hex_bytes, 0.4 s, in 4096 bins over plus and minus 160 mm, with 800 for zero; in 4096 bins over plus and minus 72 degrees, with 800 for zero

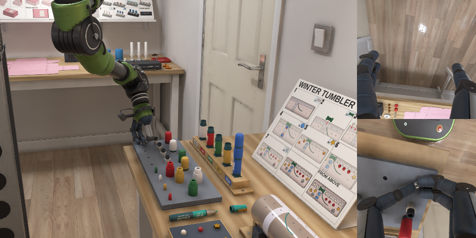R -114 519 1201, 1 100 -2, -54 2 84, 3, tips 0 -11 128, 12 11 130, -12 9 130. L -472 280 1875, 0 100 0, -93 0 -36, 126, tips 0 75 145, 12 -74 147, -12 -74 147. Base. Camera 519, 1 33 94, 100 -2 0

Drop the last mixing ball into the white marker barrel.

8028007B1800800800FFF80080E7FC8008008008007EF801800800800800800800000800800800800800800800800800800800800
